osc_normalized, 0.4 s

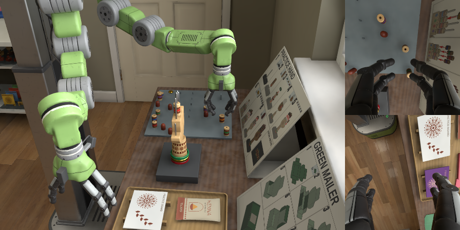R 201 -564 135, 0 1 -100, 98 -20 -1, 126, tips 18 -74 147, 18 74 147, -18 74 147, -18 -74 147. L 525 -41 87, -1 0 -100, 100 0 -1, 33, tips 19 24 146, 18 -25 146, -18 -24 147, -18 24 147. Base. Camera 533 -1164 771, -14 84 -53, 99 13 -5

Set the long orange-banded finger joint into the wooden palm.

[0.000, 0.000, 0.000, 0.000, 0.000, 0.000, -1.00, 0.000, 0.000, 0.000, 0.000, 0.000, 0.000, 0.000, 0.000, 0.000, 0.000, 0.000, 0.000, 0.047, 0.102, -0.117, 0.000, 0.000, 0.000, 0.48, 0.000, 0.000, 0.000, 0.000, 0.000, 0.000, 0.000, 0.000, 0.000, 0.000, 0.000, 0.000, 0.000, 0.000, 0.000]
